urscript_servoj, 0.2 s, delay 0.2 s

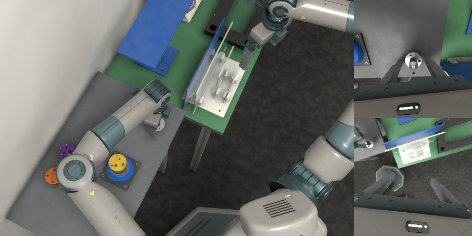R joints -11 128 26 110 -51 88 -148, 457 -416 301, 0 0 -100, 0 -100 0, 128. L joints 92 6 -94 91 -88 86 -64, 561 -86 19, 0 0 -100, 51 -86 0, 80. Torso joints 657. Base. Camera 173 246 1373, 25 -28 -93, -65 -75 5
servoj([-0.1937, 2.2302, 0.4612, 1.9160, -0.8967, 1.5283, -2.5899]) # right
rq_move(0) # right
servoj([1.5994, 0.1005, -1.6426, 1.5966, -1.5445, 1.4950, -1.1155]) # left
rq_move(96) # left
set_torso([0.657])
set_base([0.000, 0.000, 0.0000])

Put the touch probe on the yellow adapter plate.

servoj([1.5944, 0.0995, -1.6463, 1.5933, -1.5488, 1.4917, -1.1178]) # left
rq_move(164) # left
set_base([0.000, 0.000, -0.0001])
